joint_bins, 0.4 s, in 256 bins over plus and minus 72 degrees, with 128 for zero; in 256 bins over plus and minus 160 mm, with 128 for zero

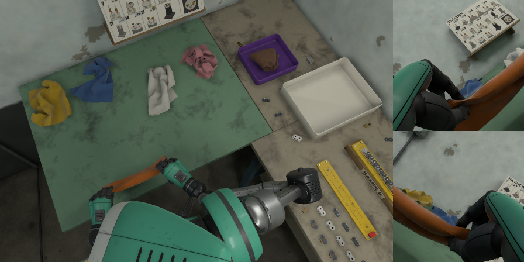R joints 2 69 -61 134 -78 -46 115, 351 -108 915, 69 32 -65, 59 27 76, 0, tips 15 38 124, 16 55 125, 7 44 66, -10 42 59, -21 41 54. L joints 7 65 -66 133 -75 -47 110, 351 86 916, 69 -32 -65, -59 27 -76, 0, tips 16 -38 123, 16 -55 125, 7 -45 64, -10 -42 57, -22 -41 52. Torso joints 310. Base. Camera -5 -93 2042, 35 -17 -92, -45 -89 0

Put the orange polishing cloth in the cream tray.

142 125 136 132 172 135 100 0 128 128 128 128 128 128 128 128 128 128 128 128 128 128 128 144 126 134 131 170 133 102 1 128 127 128 129 130 127 128 128 127 128 127 127 128 128 128 129 128 128 128
